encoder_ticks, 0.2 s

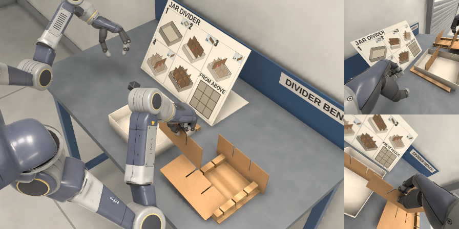R joints 40 46 -53 112 22 -101 33, 507 -201 164, 4 -2 -100, 100 -8 4, 0, tips 15 39 125, 24 53 125, 6 53 126, -10 42 58, -22 41 52. L joints 19 56 5 58 46 -102 -34, 601 233 162, -17 -41 -89, -82 57 -11, 41, tips 15 -19 124, 21 -75 125, 4 -75 125, -12 -76 122, -27 -78 109. Torso joints 606. Base. Camera -67 -786 1074, 47 51 -72, 74 -68 0
2507,2576,1440,3324,2302,902,2422,0,15,39,125,24,53,125,6,53,126,-10,42,58,-22,41,52,2263,2684,2107,2710,2574,887,1659,41,15,-19,124,21,-75,125,4,-75,125,-12,-76,122,-27,-78,109,606,0,0,2048

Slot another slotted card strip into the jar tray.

2458,2589,1418,3317,2283,892,2478,0,16,47,121,23,50,124,5,49,124,-10,42,57,-21,41,53,2263,2683,2107,2710,2574,887,1659,41,15,-19,124,21,-76,125,4,-75,125,-12,-76,122,-27,-78,109,606,0,0,2048
